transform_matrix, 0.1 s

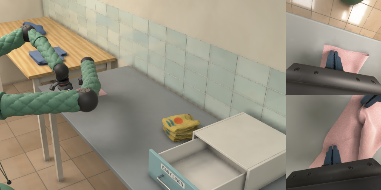R 765 -107 15, -6 -5 -100, -72 70 1, 2. L 619 -108 15, 10 1 -100, -1 100 1, 2. Base. Camera -136 -1909 1020, 53 72 -45, 81 -59 1
right matrix: -0.693 -0.718 -0.064 0.765 -0.717 0.696 -0.050 -0.107 0.080 0.011 -0.997 0.015; gripper: 0.002
left matrix: -0.995 -0.006 0.099 0.619 -0.005 1.000 0.008 -0.108 -0.099 0.007 -0.995 0.015; gripper: 0.002
base: 0.000 0.000 0.000

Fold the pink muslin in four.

right matrix: -0.667 -0.742 -0.063 0.772 -0.741 0.670 -0.051 -0.107 0.081 0.013 -0.997 0.022; gripper: 0.004
left matrix: -0.996 -0.015 0.093 0.619 -0.014 1.000 0.003 -0.107 -0.093 0.001 -0.996 0.021
